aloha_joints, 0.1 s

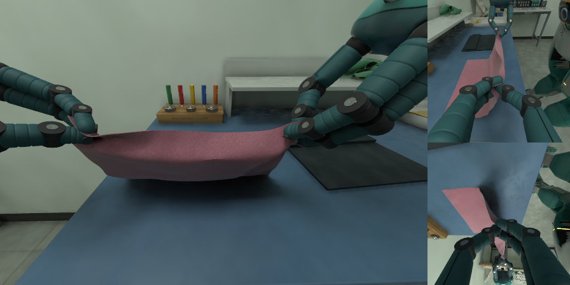R joints 90 78 -79 134 -81 49 71, 339 -98 985, 5 50 -86, -100 -2 -7, 0, tips 0 -5 146, 12 3 147, -12 4 147. L joints 34 88 -37 129 -46 38 -162, 332 145 985, 6 -86 -50, -100 -3 -7, 0, tips 0 2 145, 12 -1 147, -12 -8 148. Torso joints 478. Base. Head 0 32. Camera 198 0 1054, 85 0 -52, 0 -100 0
[0.589, 1.528, -0.653, 2.244, -0.795, 0.671, -2.830, 0.00, 0.000, 0.002, 0.145, 0.012, -0.001, 0.147, -0.012, -0.008, 0.148, 1.570, 1.365, -1.379, 2.347, -1.410, 0.854, 1.232, 0.00, 0.000, -0.005, 0.146, 0.012, 0.003, 0.147, -0.012, 0.004, 0.147, 0.478, 0.000, 0.000, 0.000, 0.000, 0.550]

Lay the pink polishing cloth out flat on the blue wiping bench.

[0.588, 1.526, -0.656, 2.243, -0.799, 0.666, -2.828, 0.00, 0.000, -0.013, 0.137, 0.012, 0.012, 0.140, -0.012, 0.008, 0.141, 1.566, 1.358, -1.380, 2.338, -1.409, 0.855, 1.222, 0.00, 0.000, 0.011, 0.137, 0.012, -0.010, 0.141, -0.012, -0.010, 0.141, 0.478, 0.000, 0.000, 0.000, 0.000, 0.550]
